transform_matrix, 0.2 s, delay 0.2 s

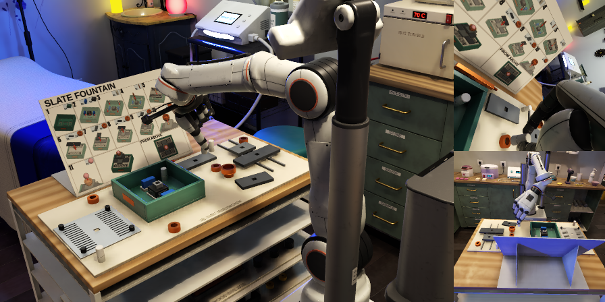R 620 -97 127, -13 -39 -91, 90 -43 5, 3, tips 22 49 176, 23 83 178, 9 64 89, -14 61 80, -31 59 73. Base. Camera -448 727 740, 68 -59 -43, -67 -74 -5
matrix: 0.414 0.901 -0.132 0.620 0.816 -0.431 -0.386 -0.097 -0.404 0.052 -0.913 0.127; gripper: 0.003; thumb: 0.022 0.049 0.176; index: 0.023 0.083 0.178; middle: 0.009 0.064 0.089; ring: -0.014 0.061 0.080; little: -0.031 0.059 0.073
base: 0.000 0.000 0.000

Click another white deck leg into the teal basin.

matrix: 0.625 0.735 -0.263 0.585 0.648 -0.676 -0.350 -0.015 -0.435 0.048 -0.899 0.122; gripper: 0.000; thumb: 0.023 0.058 0.174; index: 0.024 0.073 0.175; ring: -0.014 0.061 0.079; little: -0.030 0.059 0.073
